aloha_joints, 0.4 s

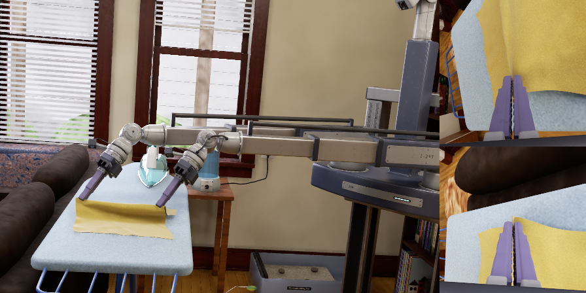R joints 28 212 200 24 -52 -155, 932 -553 937, 69 0 -72, -63 -48 -61, 2. L joints -42 182 205 -31 -57 166, 797 -374 939, 69 -5 -72, -67 -42 -61, 2. Torso joints 621. Camera 1816 669 1373, -76 -63 -17, -65 76 8
[-0.740, 0.182, 0.205, -0.540, -0.990, 2.891, 0.03, 0.489, 0.212, 0.200, 0.423, -0.914, -2.705, 0.03, 0.621]

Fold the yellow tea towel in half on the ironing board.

[-0.745, 0.177, 0.201, -0.851, -0.920, 2.892, 0.05, 0.500, 0.207, 0.195, 0.745, -0.803, -2.786, 0.00, 0.621]
